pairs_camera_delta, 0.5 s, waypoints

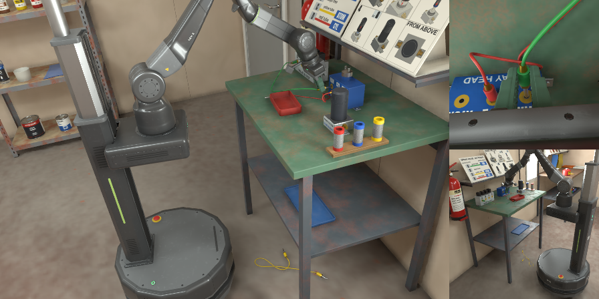R 388 -249 1509, 45 69 57, -26 -50 82, 14. Base. Camera 1570, -11 -83 -54

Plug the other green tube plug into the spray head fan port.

position x=+3 y=-1 z=+1 rotation rx=+0.0 ry=+0.0 rz=+0.0 grip=-14 | base forward=+0 left=+0 turn_left=+0.0
